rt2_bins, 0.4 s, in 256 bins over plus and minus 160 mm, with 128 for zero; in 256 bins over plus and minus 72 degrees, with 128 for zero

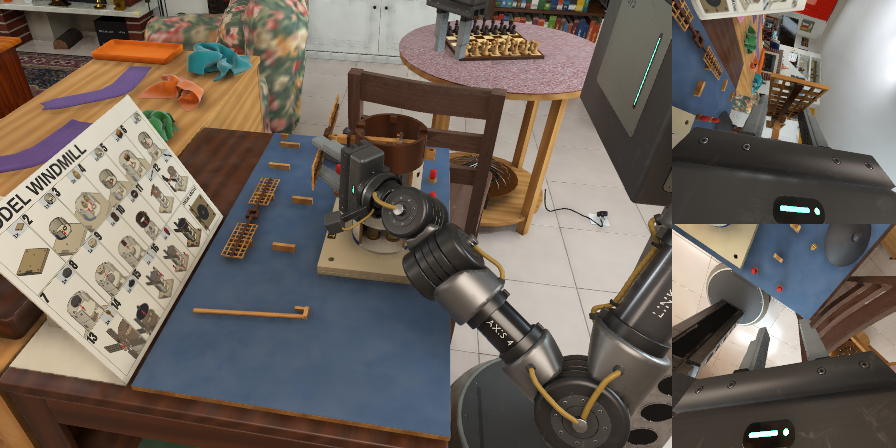R 379 -242 313, 1 0 -100, 73 -68 0, 43. L 576 87 234, 76 -65 1, -1 -1 100, 41. Base. Camera 432 808 661, 13 -78 -61, -99 -17 1

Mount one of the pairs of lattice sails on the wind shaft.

0 128 128 128 128 128 128 155 121 128 128 128 128 128 183 128 128 128
